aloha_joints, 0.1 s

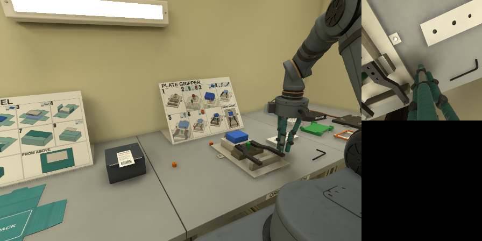R joints 89 -59 28 101 -16 59 -68, 383 -340 881, -1 0 -100, 38 -93 0, 19. Torso joints 683. Base. Camera -20 238 1222, 88 -34 -34, -38 -93 -4
[1.546, -1.027, 0.489, 1.769, -0.282, 1.038, -1.181, 0.15, 0.683, 0.000, 0.000, 0.000]

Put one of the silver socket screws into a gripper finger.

[1.550, -1.033, 0.497, 1.779, -0.275, 1.011, -1.173, 0.15, 0.683, 0.000, 0.000, 0.000]
